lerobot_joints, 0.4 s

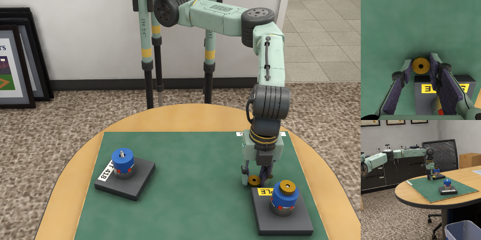R joints -55 96 95 62 -98 -89 -11, 820 269 32, -1 0 -100, -7 100 0, 33. Torso joints 562. Base. Camera 1368 136 674, -76 -8 -64, -9 100 -1
{"j1.pos": -55.1, "j2.pos": 96.3, "j3.pos": 94.9, "j4.pos": 61.8, "j5.pos": -97.7, "j6.pos": -89.0, "j7.pos": -10.5, "grip.pos": 27, "t1.pos": 561.7, "forward.pos": 0.0, "left.pos": 0.0, "turn_left.pos": 0.0}

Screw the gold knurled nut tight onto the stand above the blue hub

{"j1.pos": -55.0, "j2.pos": 97.6, "j3.pos": 93.5, "j4.pos": 61.3, "j5.pos": -98.3, "j6.pos": -91.0, "j7.pos": -10.2, "grip.pos": 19, "t1.pos": 561.8, "forward.pos": 0.0, "left.pos": 0.0, "turn_left.pos": 0.0}
